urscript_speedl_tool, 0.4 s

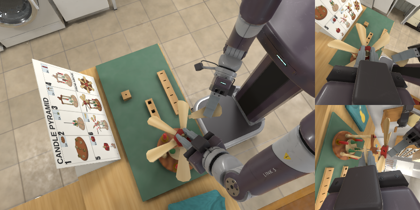R 142 690 224, -37 47 -80, -12 -88 -46, 7. L 54 634 136, -49 64 59, 76 -1 65, 17. Camera 932, -4 94 35, 100 4 0

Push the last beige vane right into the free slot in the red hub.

speedl(in_tool([0.036, 0.086, 0.054, -0.08, 0.24, -0.76]), a=5) # right
rq_move(255) # right
speedl(in_tool([0.001, -0.001, 0.001, 0.00, 0.00, 0.00]), a=5) # left
rq_move(255) # left
